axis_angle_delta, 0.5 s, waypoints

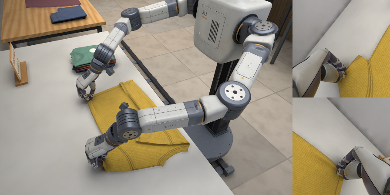R 724 -53 25, 3 0 -100, 99 12 3, 0, tips 14 38 125, 20 51 126, 4 51 126, -12 47 122, -28 49 109. L 763 275 27, 3 -1 -100, -92 39 -3, 0, tips 14 -37 125, 21 -51 126, 5 -49 126, -12 -47 122, -28 -49 109. Base. Camera 794 717 685, -32 -67 -67, -90 43 0

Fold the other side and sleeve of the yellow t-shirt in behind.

right position: 1.4 0.1 0.4; thumb: 0.3 2.6 -1.1; index: -0.1 -1.5 -0.6; middle: 0.0 -0.6 -0.3; ring: 0.0 0.0 0.0; little: 0.0 0.0 0.0
left position: 1.3 0.1 0.5; rotation: -0.69 0.72 -0.11 0.1; gripper: 0.0; thumb: 0.3 -2.5 -1.0; index: -0.2 1.4 -0.6; middle: 0.0 0.7 -0.3; ring: 0.0 0.0 0.0; little: 0.0 -0.1 0.0
